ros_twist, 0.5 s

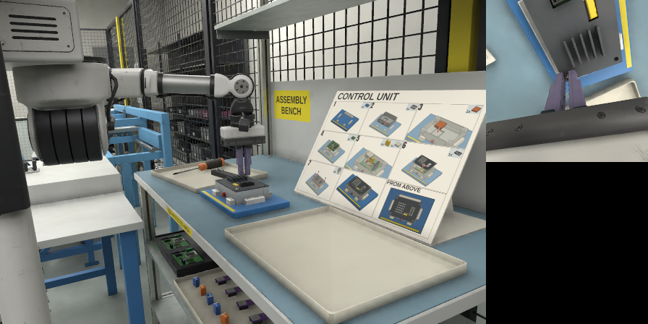R 706 121 917, 0 0 -100, -90 43 1, 7. Base. Camera 48 -628 1145, 64 74 -20, 75 -66 -5

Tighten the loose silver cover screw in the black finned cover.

twist: {linear: {x: -0.001, y: 0.000, z: 0.000}, angular: {x: -0.01, y: 0.01, z: -2.26}}
gripper: {position: 0.000}
cmd_vel: {linear: {x: 0.000, y: 0.000}, angular: {z: 0.000}}
